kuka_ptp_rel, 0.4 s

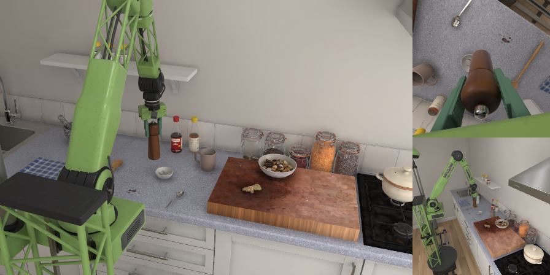R joints -7 34 128 -1 18 142, 663 70 1165, 0 0 -100, -71 70 0, 46. Torso joints 900. Base. Camera -787 -640 1956, 85 27 -45, 32 -95 3

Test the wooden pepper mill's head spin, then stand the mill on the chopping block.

PTP_REL {A1 -0.04, A2 -0.05, A3 0.07, A4 -0.02, A5 -0.04, A6 0.06}
GRIP(36.2)
SET_base({forward 4.0, left -68.8, turn_left -10.26})
